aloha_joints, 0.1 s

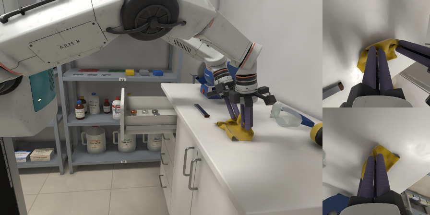R joints 116 7 43 61 -32 -71 -99, 798 -75 230, 22 1 -98, -40 -91 -10, 9. L joints 118 10 33 65 7 -46 25, 806 17 229, 25 -52 -82, 6 -83 55, 9. Torso joints 684. Camera 385 -692 522, 16 93 -34, 99 -15 5
[2.058, 0.183, 0.578, 1.138, 0.121, -0.798, 0.440, 0.08, 2.033, 0.130, 0.747, 1.060, -0.554, -1.235, -1.736, 0.08, 0.684]

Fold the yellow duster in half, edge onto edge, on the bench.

[2.053, 0.180, 0.579, 1.128, 0.122, -0.801, 0.439, 0.04, 2.029, 0.128, 0.747, 1.050, -0.555, -1.234, -1.740, 0.04, 0.684]
